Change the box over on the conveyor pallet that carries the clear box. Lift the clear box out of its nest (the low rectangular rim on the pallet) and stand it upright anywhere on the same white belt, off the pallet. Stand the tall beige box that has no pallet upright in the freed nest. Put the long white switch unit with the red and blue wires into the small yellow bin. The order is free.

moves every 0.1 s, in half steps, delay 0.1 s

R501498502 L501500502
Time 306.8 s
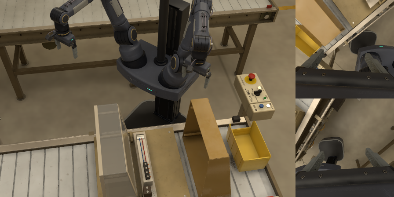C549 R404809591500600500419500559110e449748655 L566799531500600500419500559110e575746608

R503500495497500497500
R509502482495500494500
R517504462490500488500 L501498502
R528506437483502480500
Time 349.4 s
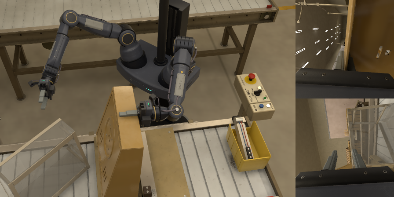C549 R381827515501499400500600499040e403792640 L480786465402491484492600496004e550758545

L501544504
L501530504
L502512509
L500502513
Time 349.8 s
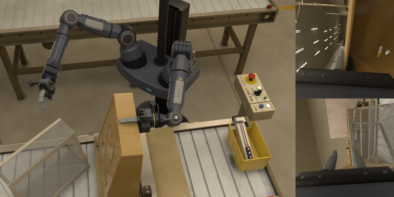C549 R381827515501499400500600499040e403791640 L480794465401492485493600497004e549760542

L502500509501500504500
L506504500502500506500
L510506494
L515502496500500503500
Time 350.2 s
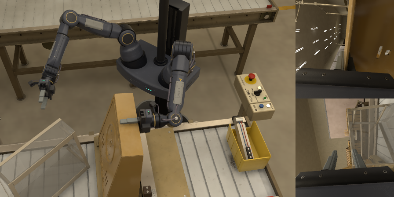C549 R381827515501499400500600499040e403792640 L481796465402491485491600498004e549761542

L517498499
L517496501
L510494502
L504494502501502502500
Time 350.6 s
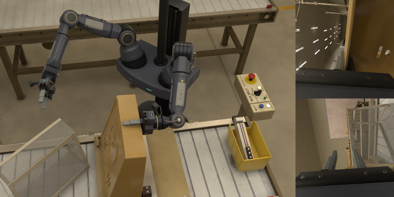C549 R381827515501499400500600499040e403792640 L483797465402491484492600498004e550761541

hold
L501494504
hold
L498494504500502500500
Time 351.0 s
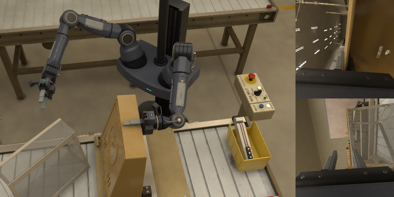C549 R381827515501499400500600499040e403792640 L483797465402492484492600498004e550761541

L494496502
L487498500500502497500
L480500498500502494500
L477502498500502494500
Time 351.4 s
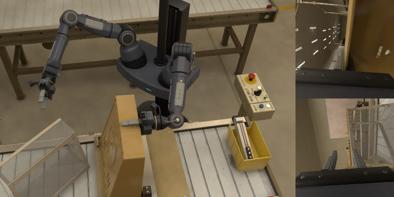C549 R381827515501499400500600499040e403791640 L481797464401494485494600499004e549762541

L477502498500502494500
L479502497
L483500499499500498500
L489498499
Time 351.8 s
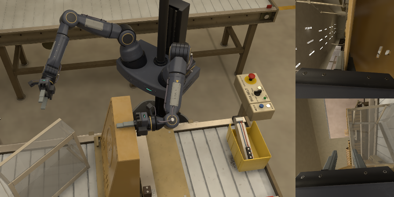C549 R381827515501499400500600499040e403792640 L476799463401499485499600500004e546762541

L493498501
hold
L500498503
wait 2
L501496502500500503500
hold
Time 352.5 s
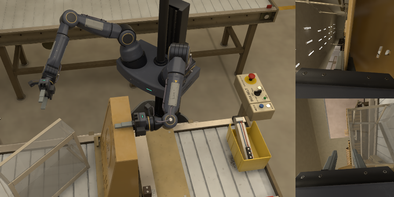C549 R381827515501499400500600499040e402792640 L475799463401500485500600500004e545763540

hold
hold
L501498502500500500536
hold
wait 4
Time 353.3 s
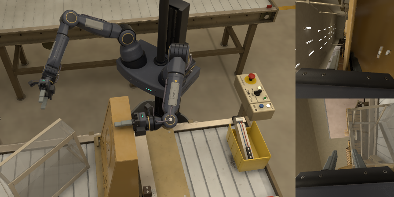C549 R381827515501499400500600499040e402792640 L475799463401500485500600500031e545763540

L503500503
L511500507
L525500511
L547502518
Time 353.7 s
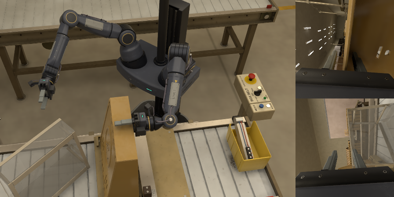C549 R381827515501499400500600499040e402792640 L475799463401500485500600500040e546763541

L566500525
L578498531500498500500
L584496534
L582494535500492500500
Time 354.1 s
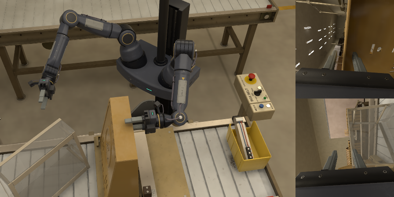C549 R381827515501499400500600499040e402792640 L487800467401500484500600500040e552759544

L573492533500486500500
L565488534498476501500
L557486533498470501500
L550486531500470500500
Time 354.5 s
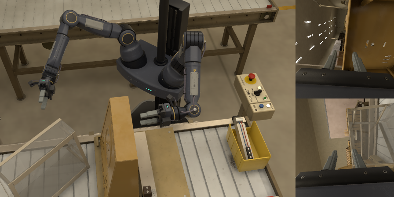C549 R381827515501499400500600499040e402792640 L503798474404499474500600500040e563753553

L546488526502472499500
L535492520500478500500
L523494515500486500500
L509496508500494500500
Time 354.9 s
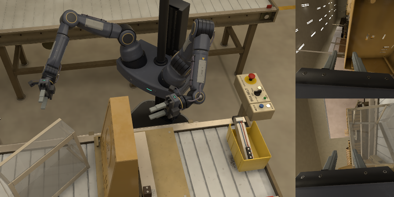C549 R381827515501499400500600499040e402792640 L513796479411499455499600500040e574748567

L504496505
hold
hold
hold
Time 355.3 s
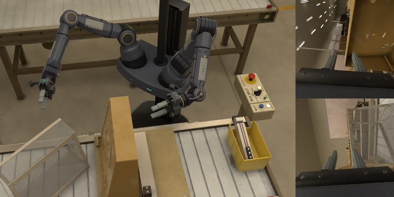C549 R381827515501499400500600499040e402792640 L514796480412499452499600500040e576748569

hold
L501500502
L500502500
hold
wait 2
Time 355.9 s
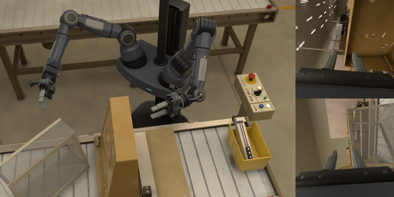C549 R381827515501499400500600499040e402792640 L514796480412499452499600500040e576748569

hold
hold
hold
hold
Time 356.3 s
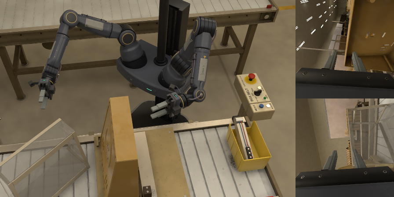C549 R381827515501499400500600499040e402792640 L514796480412499452499600500040e576748569

hold
hold
hold
hold
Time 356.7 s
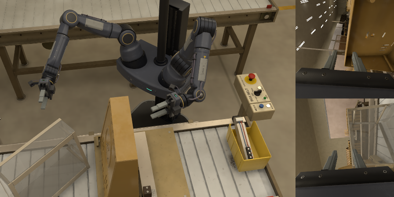C549 R381827515501499400500600499040e402792640 L514796480412499452499600500040e576748569

done
